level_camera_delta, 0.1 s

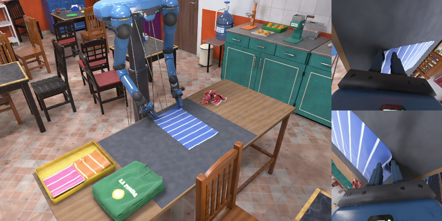R -124 1150 1625, 57 82 -7, -81 57 10, 26. L 83 1150 1786, 23 80 -55, 53 -58 -62, 26. Base. Camera 1981, -2 56 83, 100 3 0

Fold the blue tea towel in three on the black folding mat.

R502498499500500500500 L501499499500500500500 B500500500
